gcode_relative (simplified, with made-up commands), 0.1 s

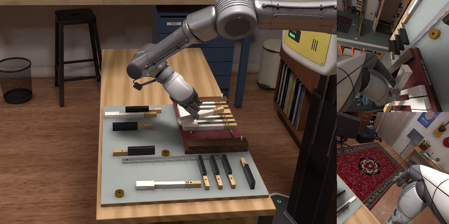R 595 -318 503, 0 0 -100, 100 0 0, 104, tips 9 -10 133, 25 112 135, 7 113 135, -11 113 131. L 494 -23 95, -58 -9 -81, 18 -98 -1, 0, tips 17 -39 134, 18 -62 135, 7 -48 68, -12 -47 60. Camera 1038 1061 810, -33 -79 -51, -93 37 3

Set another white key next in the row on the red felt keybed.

T2 G91 G1 X-5.9 Y4.4 Z-1.5 A0.1 B0.1 C-6.2 S0.0
